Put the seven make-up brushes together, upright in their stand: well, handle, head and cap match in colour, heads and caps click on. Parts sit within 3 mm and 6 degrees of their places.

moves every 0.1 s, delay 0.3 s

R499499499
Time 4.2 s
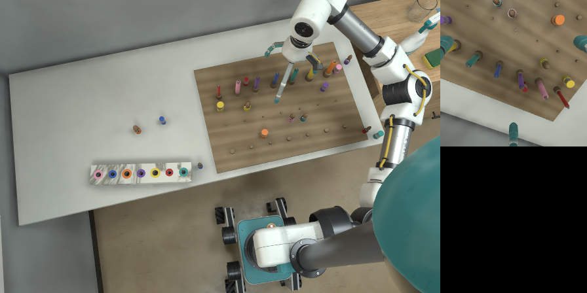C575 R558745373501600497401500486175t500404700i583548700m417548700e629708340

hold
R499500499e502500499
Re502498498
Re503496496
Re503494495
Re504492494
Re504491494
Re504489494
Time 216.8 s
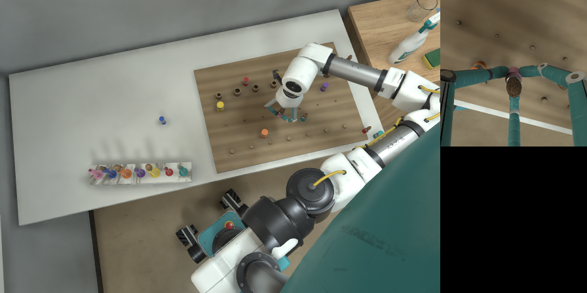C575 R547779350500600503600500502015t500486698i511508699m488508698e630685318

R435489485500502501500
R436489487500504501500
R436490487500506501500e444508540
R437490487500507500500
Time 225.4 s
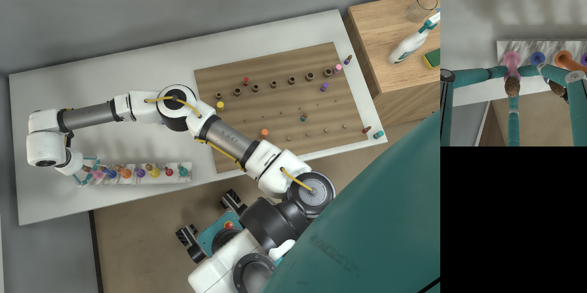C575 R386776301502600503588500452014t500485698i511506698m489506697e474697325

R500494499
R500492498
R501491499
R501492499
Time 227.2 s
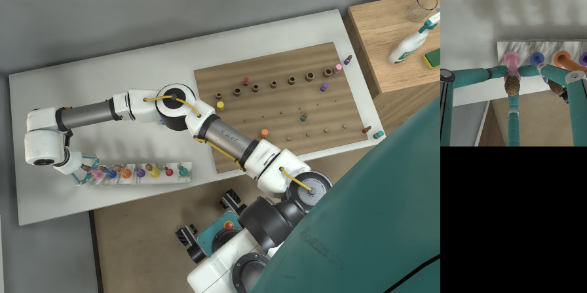C575 R386776302502600503588499452014t500485698i511506698m489506697e474697325

hold
R500500499
hold
Rt500523492i476482488m522482489
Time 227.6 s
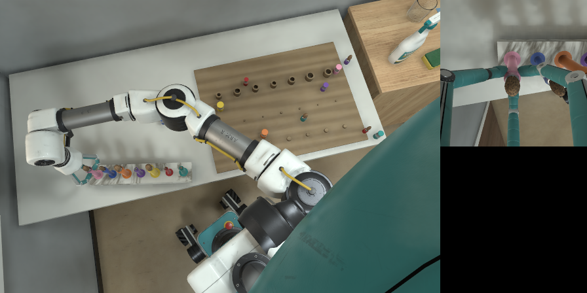C575 R386776302502600503588499452014t500485698i511506698m489506697e474697325

Rt500508498i492494497m508494497
Rt500499500i501500500m499500500
Rt500499500i501501500m499501500
Rt500498500i501501500m499501500
Rt500498500i501501500m499501500
Rt500494500i506503500m494503500
Rt500493500i508505500m492504500
Ri507504501m493504501
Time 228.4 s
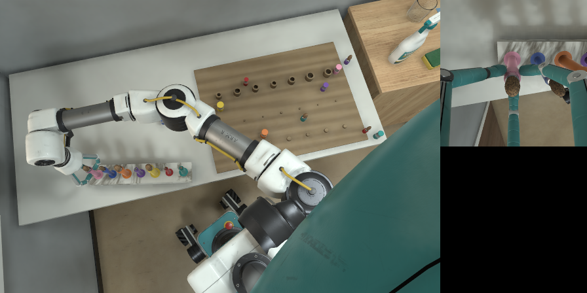C575 R386776302502600503588499452021t500481699i514508699m486508698e474697325

Rt500498501
hold
R500496499
R500494499
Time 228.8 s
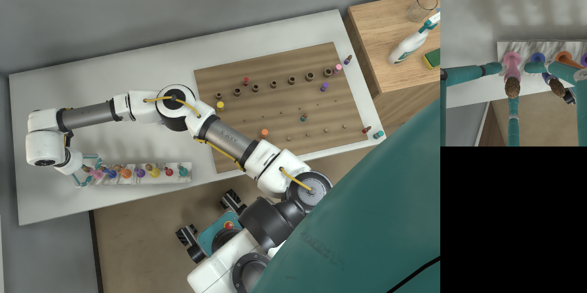C575 R386776302502600503588499452037t500474699i522512699m478512699e474697325

R500490499
R500488498
R500484499
R500483499
R501481499
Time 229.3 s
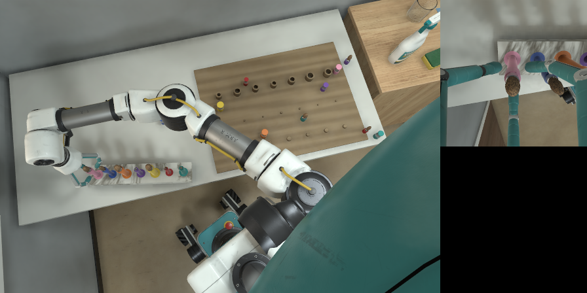C575 R386775302502600503588499452037t500475700i522512700m478512699e474696325

R501481499
R501480499
R500480499
R501480499
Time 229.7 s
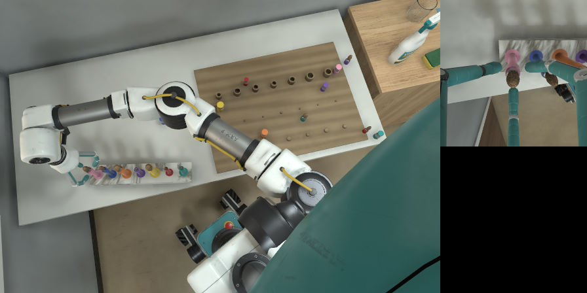C575 R386769302502600503588499452037t500475700i522512700m478512699e474693325

R501481499
R501486498
hold
hold
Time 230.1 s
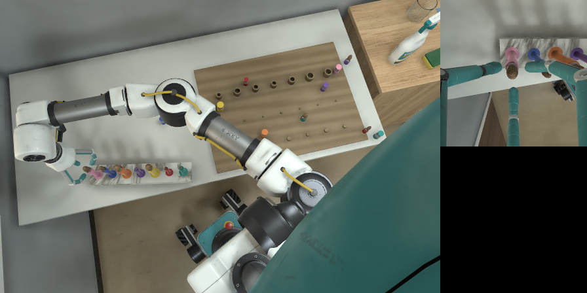C575 R386762302502600503588499452037t500475700i522512700m478512699e474689326

hold
hold
R502493501
R506488503
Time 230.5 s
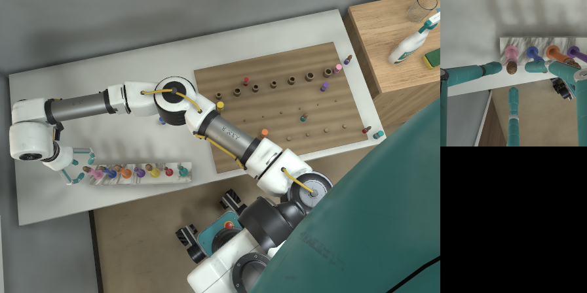C575 R386760302502600503588499452037t500475700i522512700m478512699e474688326

R514484510
R523486517
R534491528
R542496535t500499500i501501500m498501501
R547500539
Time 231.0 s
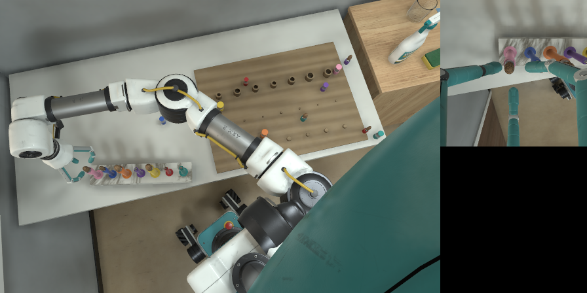C575 R389756304502600503588499452037t500475700i522512700m478512699e477686330

R549502539
R550502536
R552502534
R554501529
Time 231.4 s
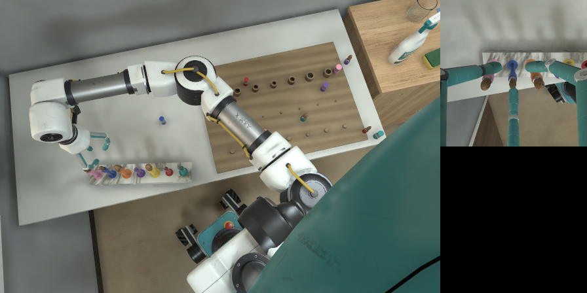C575 R403755316502600503588500452040t500474700i523513700m477513700e492687343

R557500525
R559499520
R561498517
R563499514
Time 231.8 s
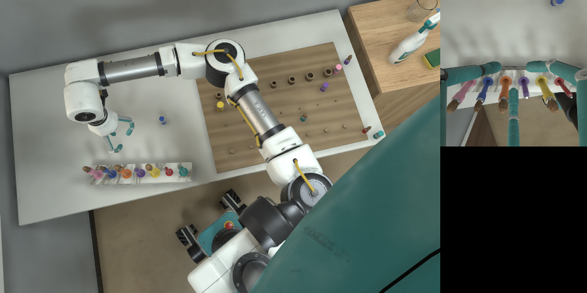C575 R421756327501600503588500452040t500474700i523513700m477513700e511688354

R564499513
R563500511
R562501511
R562500510
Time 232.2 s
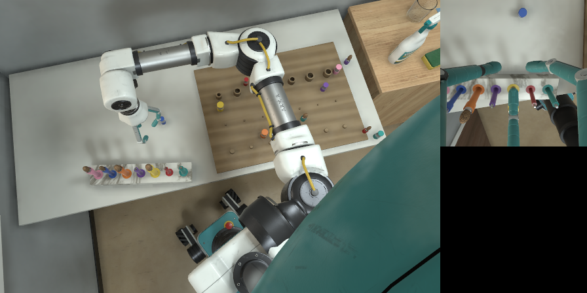C575 R443756333501600503588500452040t500474700i523513700m477513700e532689361

R562499511
R563498510499500500500
R563499510
R563500510
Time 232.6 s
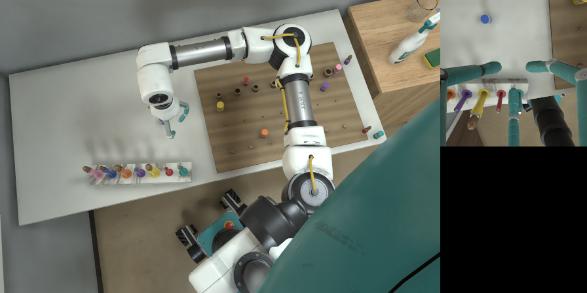C575 R464757337502600503588500452040t500474700i523513700m477513700e554689362

R563499510
R563498510e572496477
R563497510
R563497510
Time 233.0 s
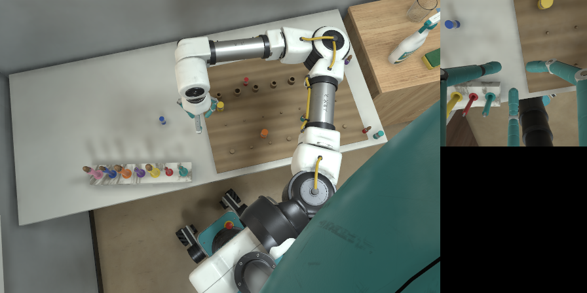C575 R486757340501600502588501452040t500474700i523513700m477513700e578690358

R562498511
R562499511
R561500512
R561500511
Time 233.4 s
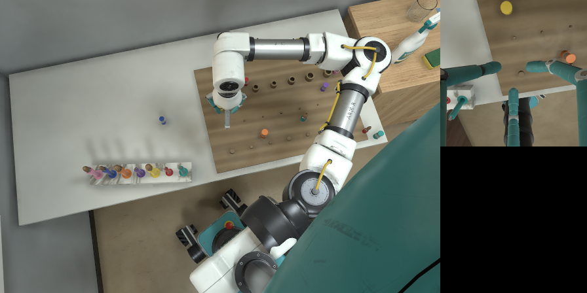C575 R508756344501600502588500452040t500474700i523513700m477513700e602688347

R561500511
R561500511
R561500511
R562499511501500500500
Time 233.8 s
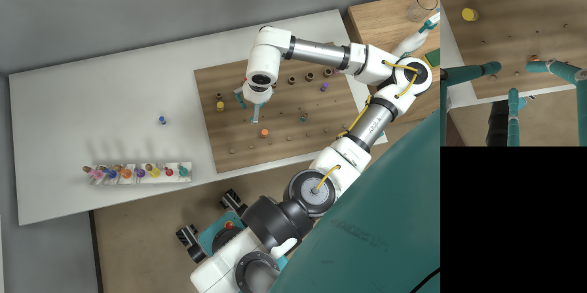C575 R530756348501600502588500452040t500474700i523513700m477513700e622687330

R562499511
R563499510e530495442
R563503510500500500500
R558514508
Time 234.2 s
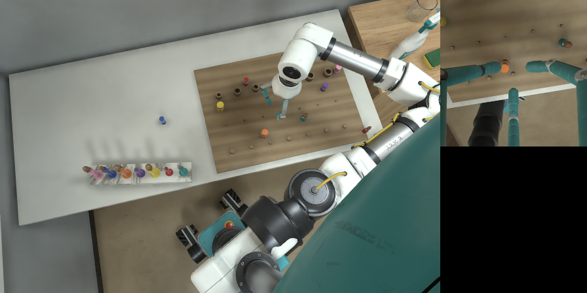C575 R551757352501600502588501452040t500474700i523513700m477513700e635684309

R551528506
R535543504e507500477
R520552503
R507552501
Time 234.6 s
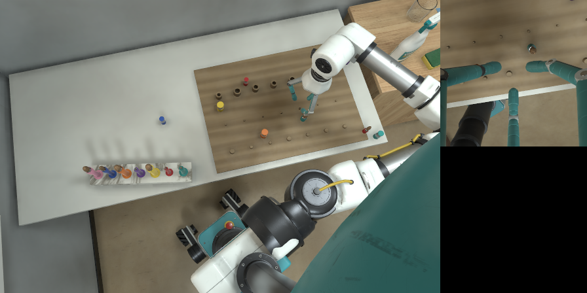C575 R572760355500600502588501452040t500474700i523513700m477513700e642682293

R501545500
R499535499e498503508
R499526499
R499514499
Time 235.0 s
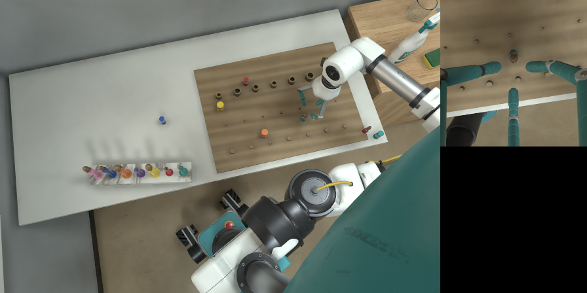C575 R579777356500600502588501452040t500474700i523513700m477513700e642682292

R499506499
hold
hold
hold
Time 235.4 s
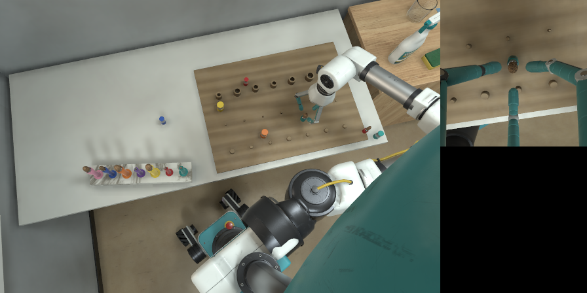C575 R579785356501600502588501452040t500474700i523513700m477513700e642683294

hold
hold
R498498499
hold
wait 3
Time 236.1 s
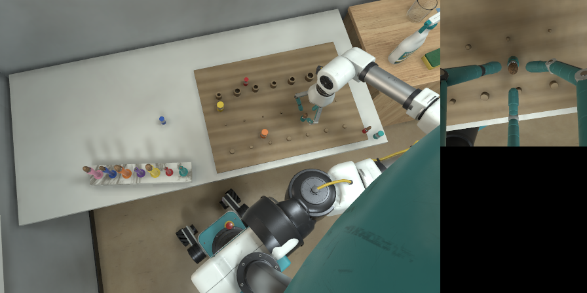C575 R579785356501600503588501452040t500474700i523513700m477513700e642683294

R499501499
R499504499
R499508498
R499511498
R499513498
R499514498
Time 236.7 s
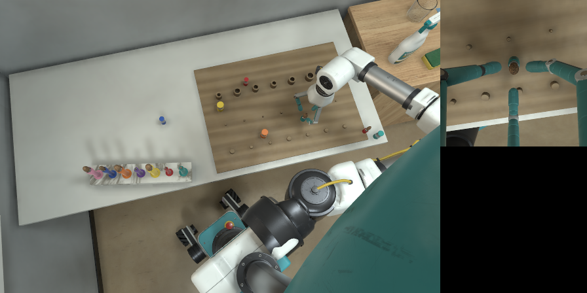C575 R579786356501600503588501452040t500474700i523513700m477513700e641683295

R500514499
R500514500
R500514500
R499514499e498504506
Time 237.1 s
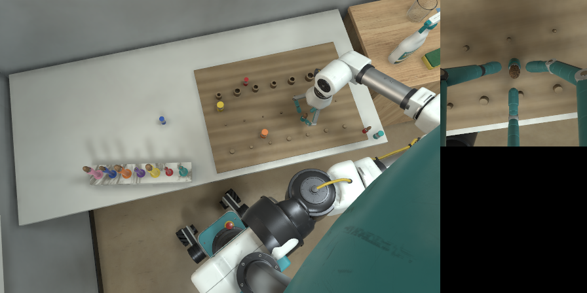C575 R579791355501600502588501452040t500474700i523513700m477513700e641683296

R499514499
R500513498
R500511499
R500508499
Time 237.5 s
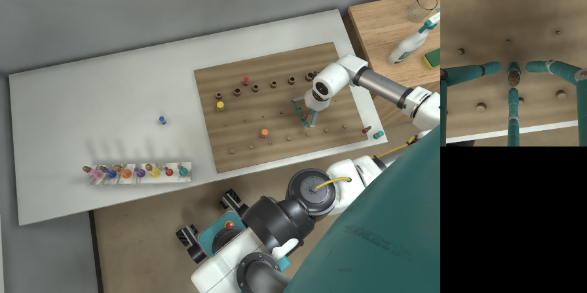C575 R579796356501600502588501452040t500474700i523513700m477513700e640684299

R500505499
hold
hold
hold
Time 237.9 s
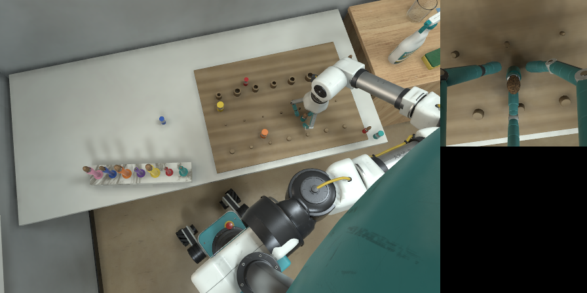C575 R579801356501600502588501452040t500474700i523513700m477513700e640684300

Rt500503500i497498500m503498500
Rt500509500i493496500m508496500
Rt500508500m507496500
Rt500509497i488493496m512493496
Rt500502500i499499500m502499500
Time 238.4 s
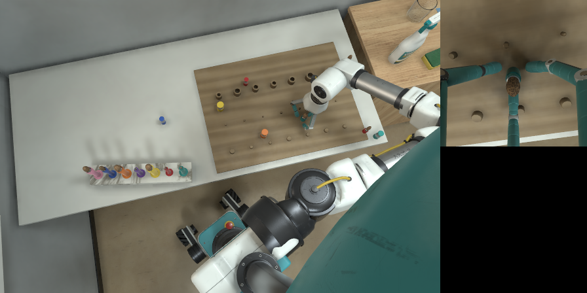C575 R579801355501600503588501452033t500477700i520512700m480511700e640684300

Ri500500501m501500500
Rt500513496i485491495m516491494
Rt500527489i467481484m533481484
Rt500532485i460477477m539477478
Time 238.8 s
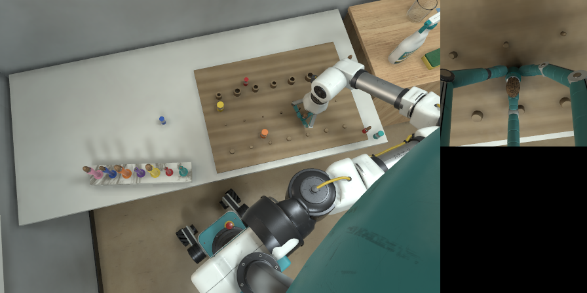C575 R579801355501600503588501452021t500483699i515508699m486508699e640684300

Rt500528488i462478479m536479481
Rt500525490i463478480m534481482
Ri465478481
Rt500524491
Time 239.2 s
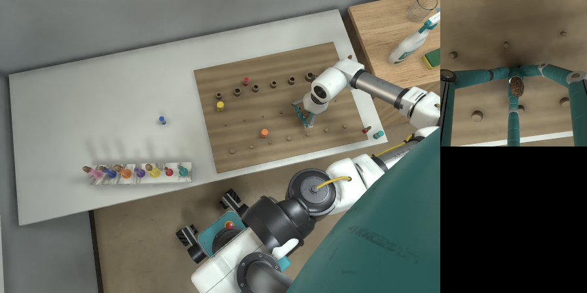C575 R579801355501600503588501452013t500488697i512508699m489506698e640684300

Ri464477480m534482482
hold
Rt500524491i465479481m533483483
R499498499t500523491i466480482
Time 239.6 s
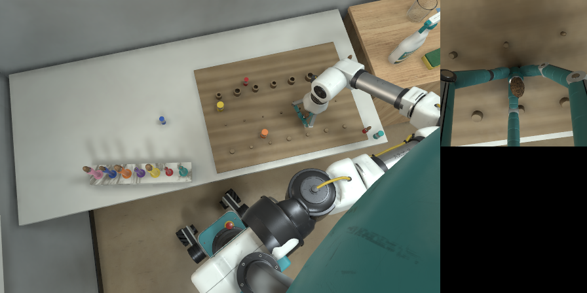C575 R579801355501600503588501452013t500488697i513508699m489506698e640684300

R499497499
R499494498
R499491498
R499488498i465479481
R499483499
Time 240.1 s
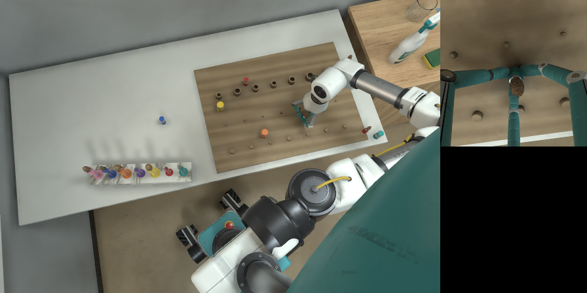C575 R579801356501600503588501452013t500488697i513508699m490507698e640684300

R499478499e503501491
R498469498
R494461497
R481457494t500522492m533484484
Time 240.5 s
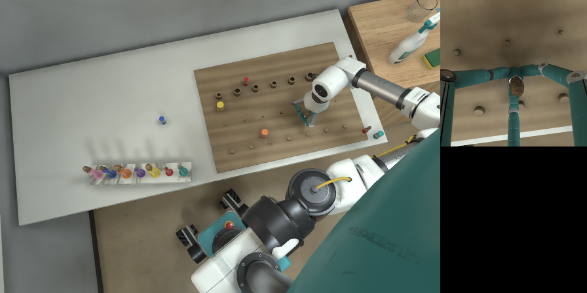C575 R579797355501600503588501452013t500488697i513508699m490506698e640684298

R466459490
R450468486e491505524
R442476483i465481482m532484484
R437481481t500522492i466481482
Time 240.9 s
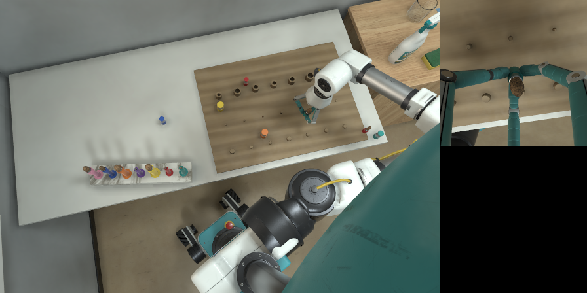C575 R576784354500600503588501452013t500488697i513507699m490507698e641683296

R435483481t500521492i466482482m531485484
R435484481m530485485
R437485481
R438485481
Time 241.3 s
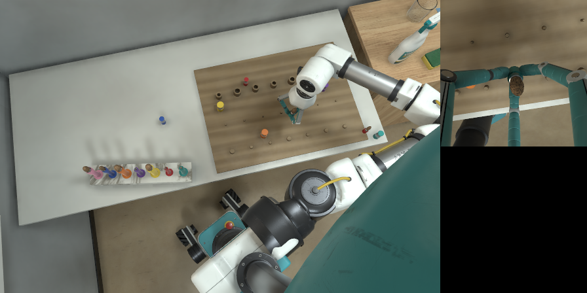C575 R556776349501600503588501452013t500488697i514507699m490507698e635685310

R438484481i465481481m531484484
R437485480e449504552
R436485480
R437485479
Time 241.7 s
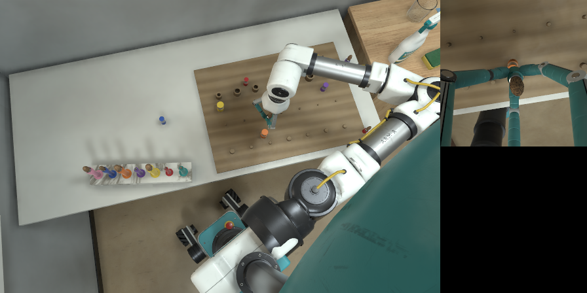C575 R535771344501600503588500452013t500488697i513507699m490507698e622688330

R437485478e436498542
R438485478
R438484480
R439484480
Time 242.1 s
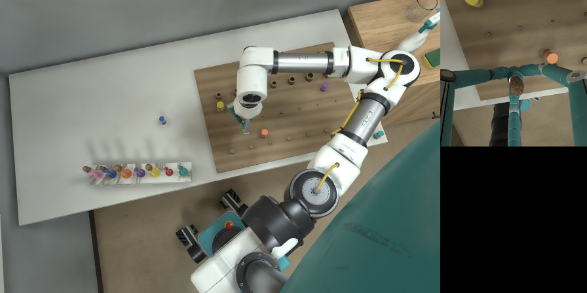C575 R513766338501600503588500452013t500488697i513507699m490507698e600688348

R439484480
R440484477
R441485473500500501500
R446486464
